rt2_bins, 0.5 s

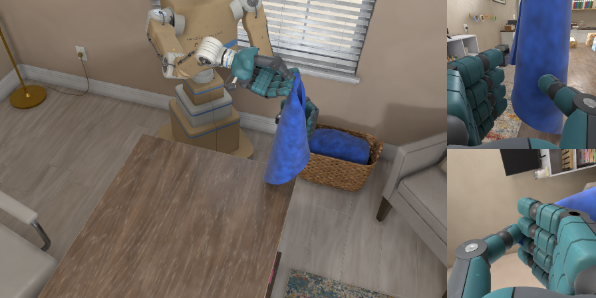R 876 -95 1324, 77 64 -11, -22 10 -97, 0, tips 0 -10 178, 43 5 183, 14 5 183, -14 5 183, -43 5 183. L 806 44 988, 88 -48 3, -48 -88 0, 51, tips 0 40 180, 43 -37 184, 14 -37 184, -14 -37 184, -43 -37 184. Camera 1728 -751 2145, -61 31 -73, 45 89 0

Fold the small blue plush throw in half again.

0 128 128 128 128 128 128 255 128 128 128 128 128 128 128 128 128 128 128 128 128 128 128 128 128 128 128 128 128 171 128 128 128 128 128 128 128 128 128 128 128 128 128 128 128
